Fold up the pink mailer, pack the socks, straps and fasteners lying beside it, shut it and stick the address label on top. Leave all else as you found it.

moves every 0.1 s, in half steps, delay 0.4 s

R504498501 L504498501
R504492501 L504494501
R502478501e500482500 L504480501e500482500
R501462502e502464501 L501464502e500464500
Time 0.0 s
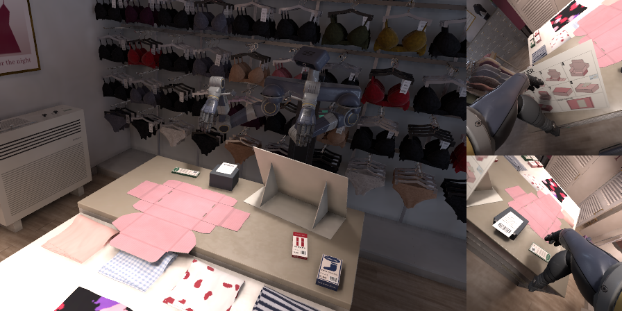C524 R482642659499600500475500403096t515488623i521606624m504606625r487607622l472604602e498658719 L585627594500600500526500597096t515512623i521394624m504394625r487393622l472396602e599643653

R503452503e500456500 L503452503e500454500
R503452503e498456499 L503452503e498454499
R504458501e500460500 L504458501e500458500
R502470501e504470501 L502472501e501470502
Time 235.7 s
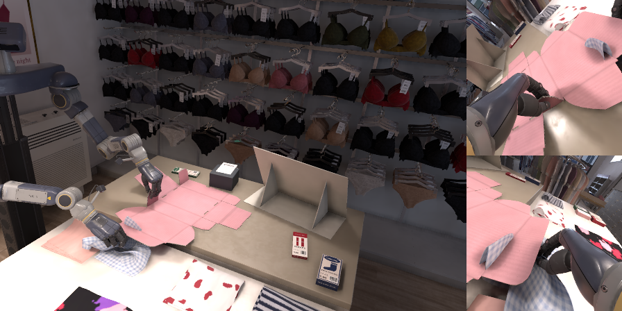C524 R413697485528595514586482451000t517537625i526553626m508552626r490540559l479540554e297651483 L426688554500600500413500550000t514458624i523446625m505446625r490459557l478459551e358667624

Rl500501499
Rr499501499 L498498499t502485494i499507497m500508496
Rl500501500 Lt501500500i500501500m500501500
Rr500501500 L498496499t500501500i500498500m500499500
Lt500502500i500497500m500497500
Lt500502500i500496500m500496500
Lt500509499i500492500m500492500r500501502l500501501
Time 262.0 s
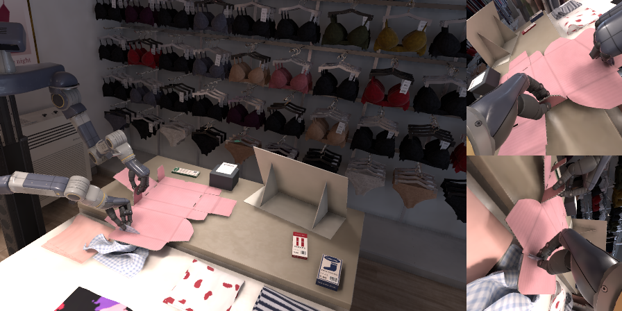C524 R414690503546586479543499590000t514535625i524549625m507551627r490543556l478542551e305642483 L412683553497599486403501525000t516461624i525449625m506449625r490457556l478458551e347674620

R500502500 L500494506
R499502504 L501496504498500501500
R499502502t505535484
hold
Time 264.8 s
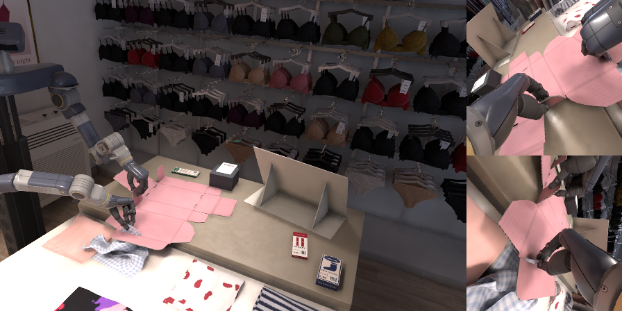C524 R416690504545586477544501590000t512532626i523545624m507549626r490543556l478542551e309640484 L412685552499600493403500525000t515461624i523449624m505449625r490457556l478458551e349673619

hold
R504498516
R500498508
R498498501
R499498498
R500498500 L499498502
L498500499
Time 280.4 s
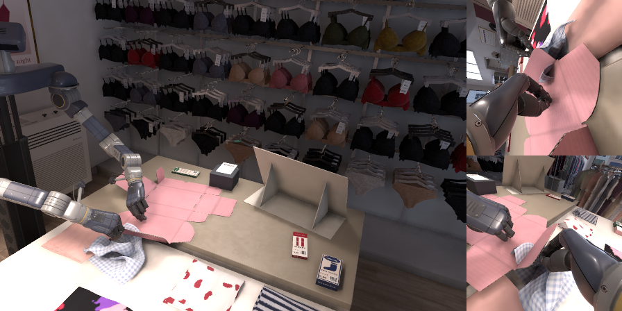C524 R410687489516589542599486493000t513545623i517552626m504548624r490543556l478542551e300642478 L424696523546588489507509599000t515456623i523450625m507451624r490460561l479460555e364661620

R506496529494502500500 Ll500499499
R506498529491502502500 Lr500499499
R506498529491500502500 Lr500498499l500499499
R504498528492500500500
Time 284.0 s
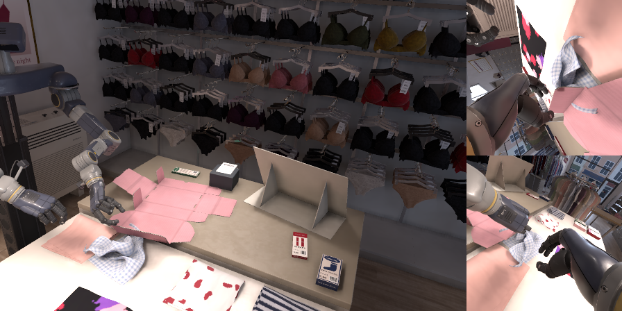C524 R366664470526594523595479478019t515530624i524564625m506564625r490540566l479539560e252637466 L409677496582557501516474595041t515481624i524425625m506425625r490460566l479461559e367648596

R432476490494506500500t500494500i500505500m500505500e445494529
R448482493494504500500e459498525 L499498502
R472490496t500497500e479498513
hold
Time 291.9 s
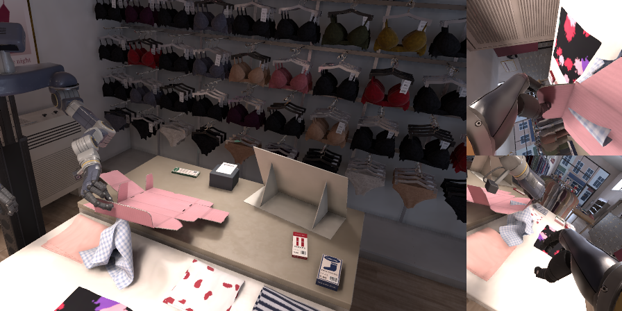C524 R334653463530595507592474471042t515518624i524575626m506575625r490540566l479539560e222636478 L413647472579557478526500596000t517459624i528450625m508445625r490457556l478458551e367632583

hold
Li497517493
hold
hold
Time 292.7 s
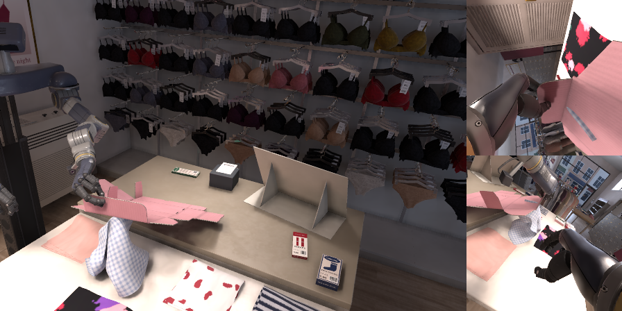C524 R334653463530595507592474471042t515518624i524575626m506575625r490540566l479539560e222636478 L411639464577557473530504595000t517458623i525447626m508445625r490457556l478458551e363624576

hold
hold
Lt503474488i494514494
hold
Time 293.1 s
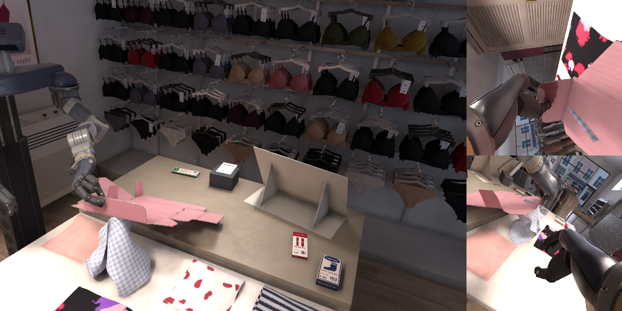C524 R334653463530595507592474471042t515518624i524575626m506575625r490540566l479539560e222636478 L411639464577557473530504595000t518459623i528448625m508445625r490457556l478458551e363624576

hold
R499492504e502492499 L499490504i495516493e501486498
R499480504e502480499 L499478504e501474498
R499466504e502466499 L498464506e499464498
R499454504e502458499 L496456505i497518491e497456497
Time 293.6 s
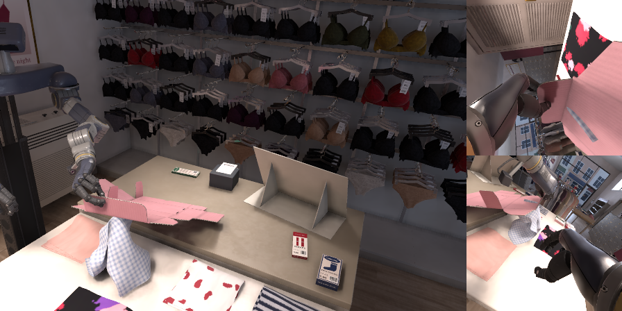C524 R334653463530595507592474471042t515518624i524575626m506575625r490540566l479539560e222636478 L411639464577557473530504595000t517458623i525447626m508445625r490457556l478458551e363624576

R499444504e504452495 L499446504e497448495
R499446504e504454495 L499446504t504474487i496517492m498510494e497450495
R499452502e503456497 L497450503i493511495e497454495
R499456502e502458499 L497456503e497456497
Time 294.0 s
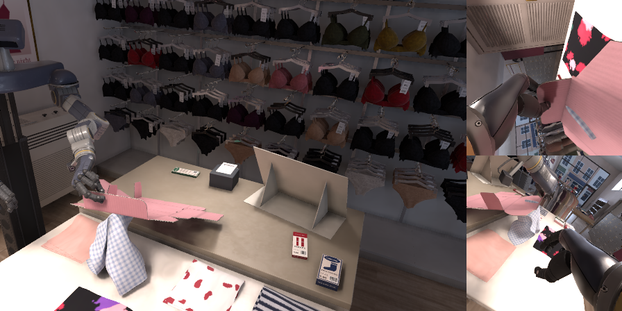C524 R334649463530595507592474471042t515518624i524575626m506575625r490540566l479539560e222631478 L411634464577557473530504595000t516458624i521446626m508445625r490457556l478458551e364619576

R499456502e502456499 L499454504e497454497
R499456504e502456499 L498454506i496517492m498510495e499454498
R499456504e502458499 L498456506e499456498
R499454504e502458499 L498456506i494516493m499509496e497456497
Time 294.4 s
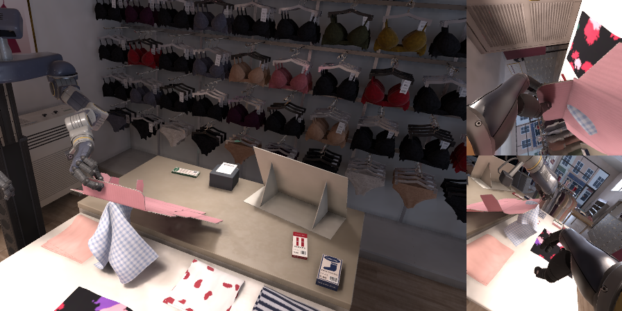C524 R334637463530595507592474471042t515518624i524575626m506575625r490540566l479539560e222621477 L411623464577557473530504595000t518459624i527448625m507445625r490457556l478458551e364609576

R499456504e502458499 L499454504i492511495m500508496e497454497
R499462504e502462501 L497462503t502474487i493514494e497458497
R497476503e501472502 L497476503i496518492e497468497
hold
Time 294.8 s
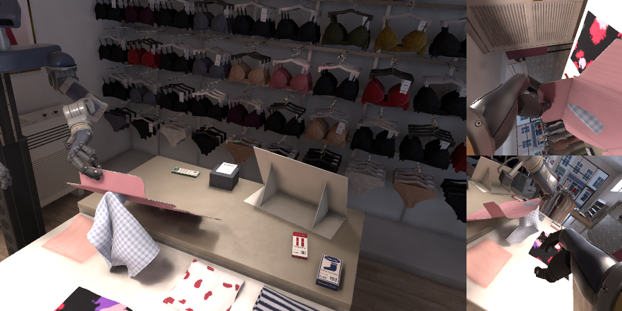C524 R334628463530595507592474471042t515518624i524575626m506575625r490540566l479539560e222611477 L411614464577557473530504595000t519459624i529448625m505445624r490457556l478458551e364599576

L498496506i496520491m500507497
R499496502
hold
Lt501475488i494516493
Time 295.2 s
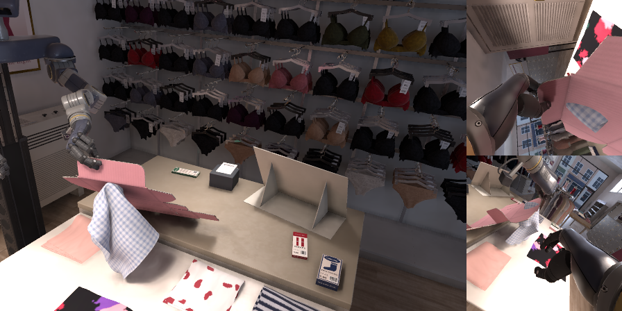C524 R334620463530595507592474471042t515518624i524575626m506575625r490540566l479539560e222603478 L411606464577557473530504595000t517458623i523445626m505446624r490457556l478458551e364591576

hold
R499498504
L499494504495502503500
L500488500486508506500
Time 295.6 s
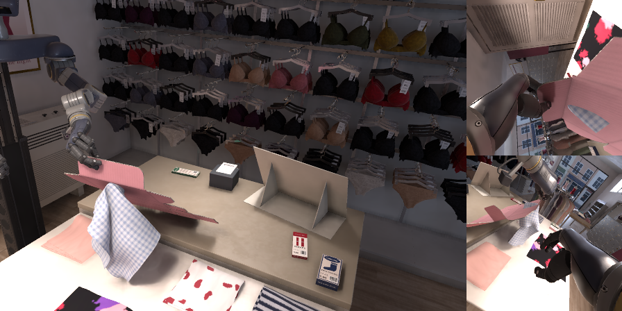C524 R334620462530595507592474471042t515518624i524575626m506575625r490540566l479539560e222603478 L411606464577557473530504595000t518458624i527447626m505445625r490457556l478458551e364591576

L502482499481512509500
L503480497478512512500
L503482497476512511500
L501484496478512510500
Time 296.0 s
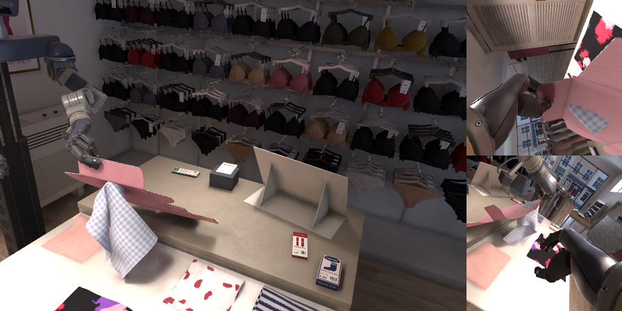C524 R334620463530595507592474471042t515518624i524575626m506575625r490540566l479539560e222603478 L411606464577558472531506595000t518458624i527447626m505445625r490457556l478458551e364591577

L501486498483508507500t501475488m500509495
L499492502491504503500
hold
hold
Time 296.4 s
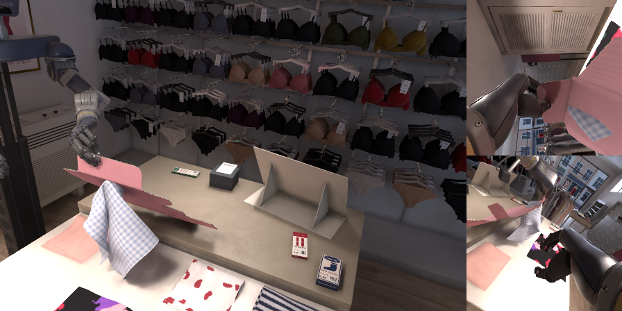C524 R334620463530595507592474471042t515518624i524575626m506575625r490540566l479539560e222603478 L412603461569557456538524590000t517458624i527448626m505444625r490457556l478458551e366595579

hold
Li493516492m499510495
hold
L496496505
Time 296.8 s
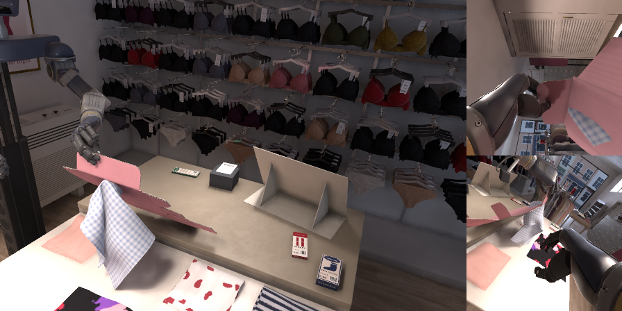C524 R334620463530595507592474471042t515518624i524575626m506575625r490540566l479539560e222603478 L412601460565556449540532586000t517458624i527448626m506444625r490457556l478458551e365596580

hold
hold
hold
hold
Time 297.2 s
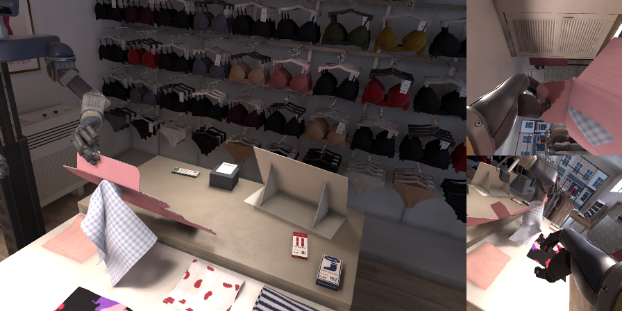C524 R334620463530595507592474471042t515518624i524575626m506575625r490540566l479539560e222603478 L412601460565556449540532586000t517459624i528449625m506444625r490457556l478458551e365596580

hold
hold
hold
Li491516492
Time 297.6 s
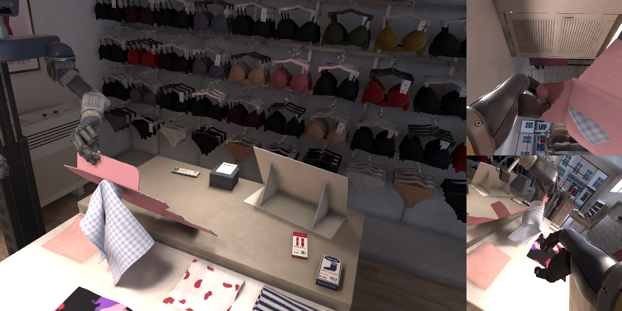C524 R334620463530595507592474471042t515518624i524575626m506575625r490540566l479539560e222603478 L412601460565556449540532586000t517459624i528449625m506444625r490457556l478458551e366596580

hold
hold
hold
Li491517491
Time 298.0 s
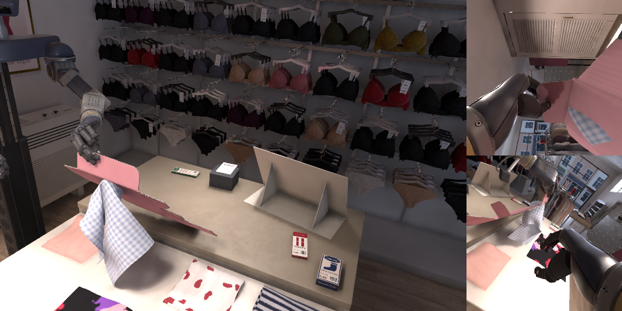C524 R334620463530595507592474471042t515518624i524575626m506575625r490540566l479539560e222603478 L412601460565556449540532586000t517459624i528449625m506444625r490457556l478458551e366596580

hold
hold
L508486521498502501500
L521476536495502503500i492518491
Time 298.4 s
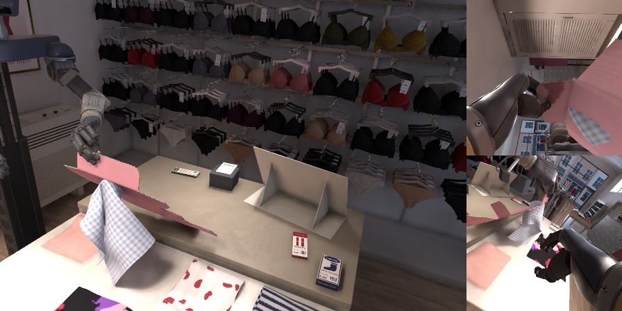C524 R334620463530595507592474471042t515518624i524575626m506575625r490540566l479539560e222603478 L412601460565556449540532586000t517459624i528448625m505444625r490457556l478458551e366596580

L528470540493502504500
L527470535493502504500
L526470533493502504500i494520490
L526470533493502504500
L525470535494502505500
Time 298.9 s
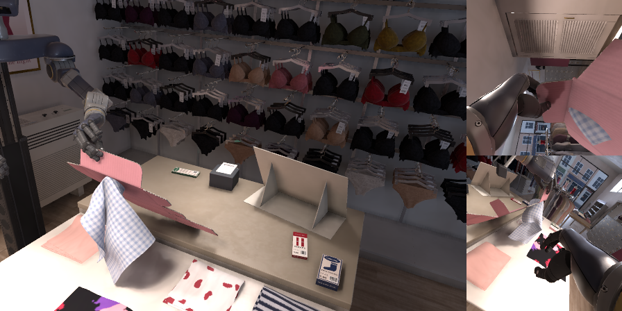C524 R334620462530595507592474471042t515518624i524575626m506575625r490540566l479539560e222603478 L414599463564556447541534585000t516458624i526448625m505444625r490457556l478458551e367597583

L527472535495502503500
L526474537495502503500
L526476537493500502500
L526478537495500503500
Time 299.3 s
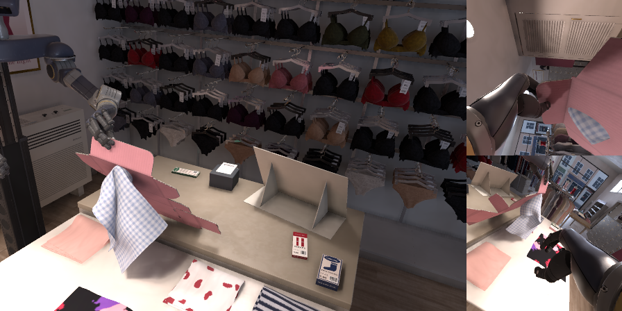C524 R334620463530595507592474471042t515518624i524575626m506575625r490540566l479539560e222603478 L421592470562554443541540582000t516458624i525448625m505444625r490457556l478458551e370598587

L526480539495500503500
L523480542
L522480544498500501500e514496523
L522480544497500503500e514494523
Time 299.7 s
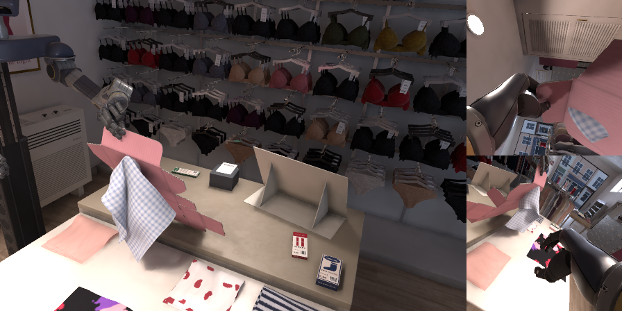C524 R334620463530595507592474471042t515518624i524575626m506575625r490540566l479539560e222603478 L427587477560553440541544580000t516458624i525448625m505444625r490457556l478458551e373598591

L522482544498500501500e511498520
L522484544498500501500e509500519
L521484546498500501500e508500521
L520484546496500501500e509502519
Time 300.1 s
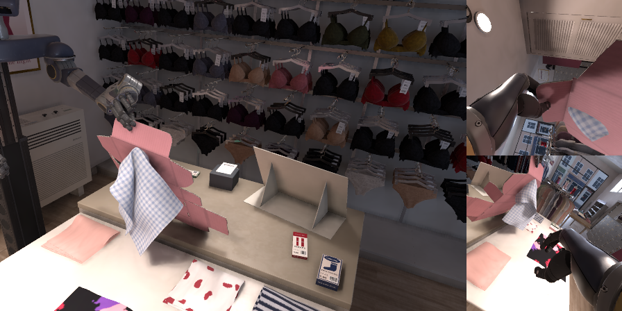C524 R334620463530595507592474471042t515518624i524575626m506575625r490540566l479539560e222603478 L432583485559553439540547579000t516458624i525448625m505444625r490457556l478458551e376598596

L517484541e509498517
L509488524499500502500t502476489i493521489e505494506
L503494511e502494501
hold
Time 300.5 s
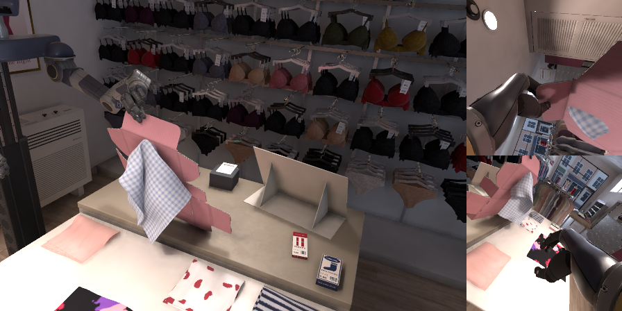C524 R334620463530595507592474471042t515518624i524575626m506575625r490540566l479539560e222603478 L437580494558552438539549578000t516458624i525448625m505444625r490457556l478458551e378599601

hold
hold
L499498504
hold
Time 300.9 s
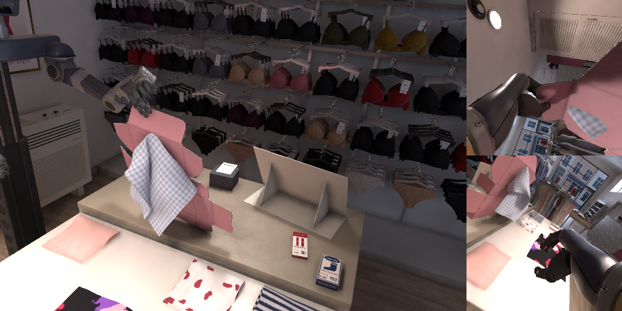C524 R334620463530595507592474471042t515518624i524575626m506575625r490540566l479539560e222603478 L440578500558552437539550577000t515459624i524448625m505445625r490457556l478458551e379598604

hold
hold
hold
hold
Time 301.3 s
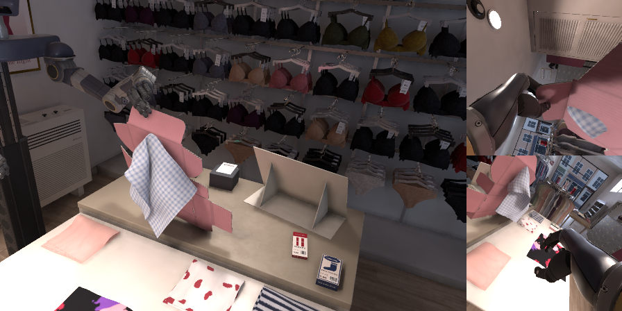C524 R334620462530595507592474471042t515518624i524575626m506575625r490540566l479539560e222603478 L440578499558552437539550577000t515459624i524449625m505445625r490457556l478458551e379598604

hold
hold
hold
hold
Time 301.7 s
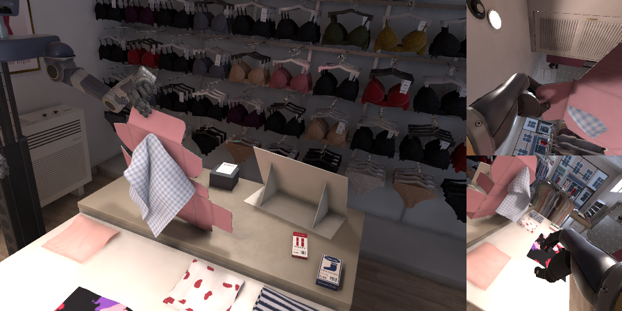C524 R334620463530595507592474471042t515518624i524575626m506575625r490540566l479539560e222603478 L440578499558552437539550577000t515459624i524449625m505445625r490457556l478458551e379598604

hold
hold
hold
hold
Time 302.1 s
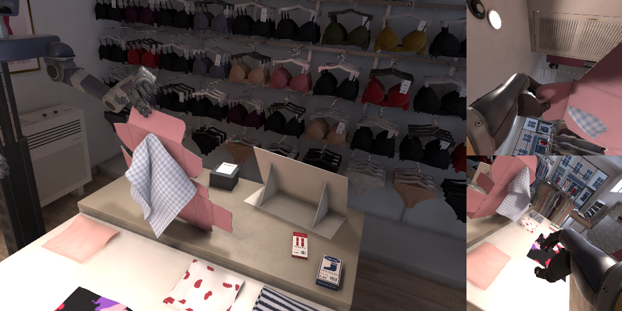C524 R334620463530595507592474471042t515518624i524575626m506575625r490540566l479539560e222603478 L440578499558552437539550577000t515459624i524449625m505445625r490457556l478458551e379598604

R524494505505500497500t500499500i500501500m500501500
R550492507510500495500t500497500i500502500m500503500
R572490509513498491500i500502500
R587488510514498488500t500497500i500503500m500503500e572500463
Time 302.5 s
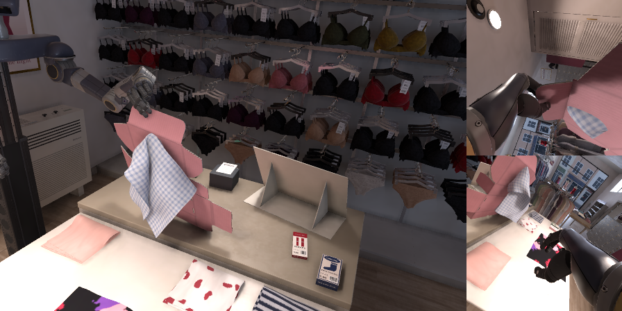C524 R334620463530595507592474471042t515518624i524575626m506575625r490540566l479539560e222603478 L440578499558552437539550577000t515459624i524449625m505445625r490457556l478458551e379598604

R598482509516498488500i500503500
R602478508519498487500t500497500i500504500m500503500
R608478508519498487500
R611480507519498487500t500496500i500503500m500503500e598498480
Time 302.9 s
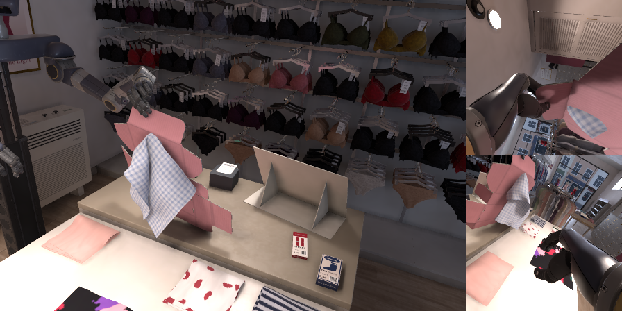C524 R347619464534593516591472469047t515516624i524577626m506578625r490540566l479539560e230604473 L440578499558552437539550577000t515459624i524449625m505445625r490457556l478458551e379598604

R610478508517498484500m500503500e596496487
R609478512517500484500t501496500i500503500m500503500e597500496
R605480513519500487500i500503500m500503500e597502504
R601482510519498487500t500497500i500503500m500503500e597502511
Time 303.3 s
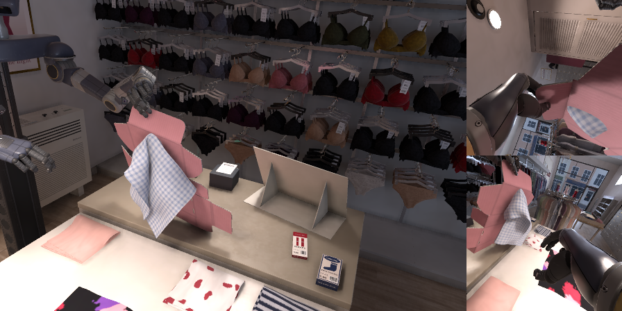C524 R370615466541586529589469467053t515513624i524581626m506581625r490540566l479539560e249604466 L440578499558552437539550577000t515459624i524449625m505445625r490457556l478458551e379598604

R597484511514498488500t500498500i500502500e595498516
R592488513512500489500e589498523
R578496518509502492500e577494523
R562502523
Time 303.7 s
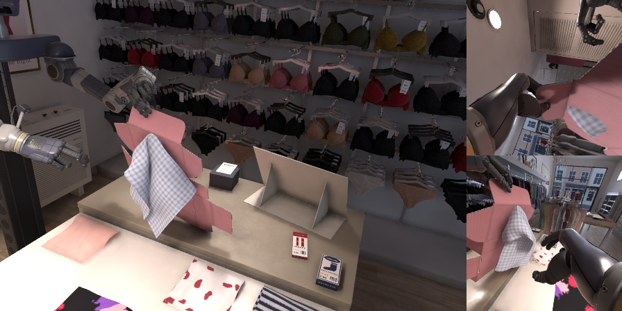C524 R394610468548577542587466463061t515509624i524585626m506585625r490540566l479539560e270603465 L440578499558552437539550577000t515459624i524449625m505445625r490457556l478458551e379598604

R550502521
R542502519
R524502511
R506500506
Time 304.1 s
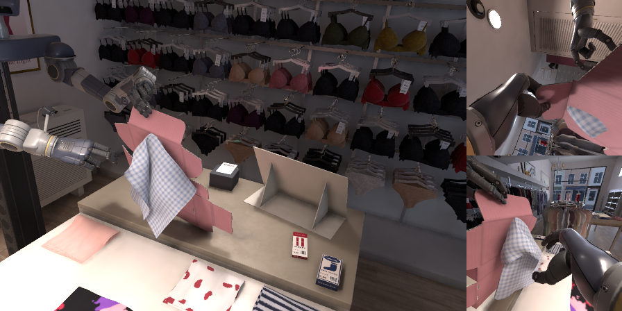C524 R414609472552570549585464461064t515508624i524586626m506586625r490540566l479539560e289602469 L440578499558552437539550577000t515459624i524449625m505445625r490457556l478458551e379598604

hold
R495498503
R497500503t500501500
R507508511i500499500m500499500
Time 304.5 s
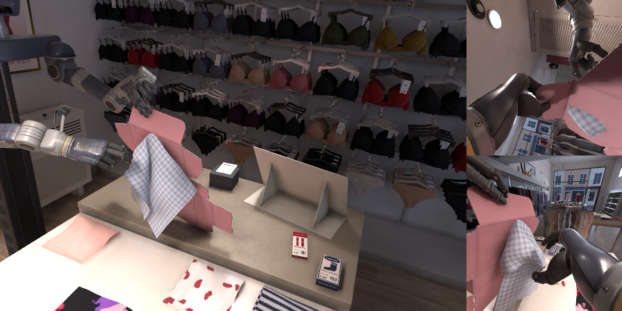C524 R422610475553570548584464461064t515508624i524586626m506586625r490540566l479539560e297600473 L440578500558552437539550577000t515459624i524449625m505445625r490457556l478458551e379598604

R517516520i500501500m500499500
R522522523t500505500i500498500m500498500r500500499l500500499 L497498503498500499500
R522524523t500502500i500497500m500497500r499500500l500499500 Lt503475488i494521488
R520522525t500505500r500500499l500500499
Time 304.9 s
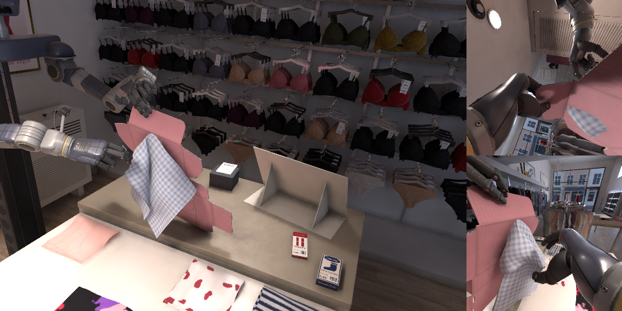C524 R422610475553570548584463461063t515508624i524586626m506586625r490540566l479539560e297601473 L440578500558552437539550577000t515459624i524449625m505445625r490457556l478458551e379598604

R518520522t500499500r500500501l500500501
R512512514t500499500
L497496503
R497498503
